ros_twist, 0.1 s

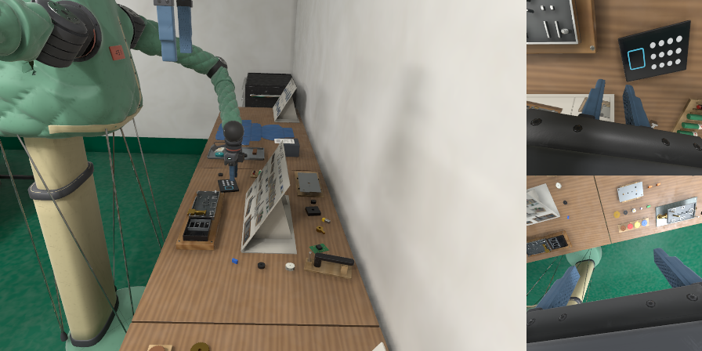R 469 -588 689, 0 0 -100, 0 -100 0, 110. L 495 199 90, -1 0 -100, 23 97 0, 28. Base. Camera 604 -1183 745, 1 91 -42, 100 0 3

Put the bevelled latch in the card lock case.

right_twist: {linear: {x: 0.002, y: 0.003, z: 0.001}, angular: {x: 0.00, y: 0.00, z: 0.00}}
right_gripper: {position: 0.110}
left_twist: {linear: {x: 0.156, y: 0.213, z: -0.056}, angular: {x: -0.01, y: 0.02, z: -0.31}}
left_gripper: {position: 0.028}
cmd_vel: {linear: {x: 0.000, y: 0.000}, angular: {z: 0.00}}
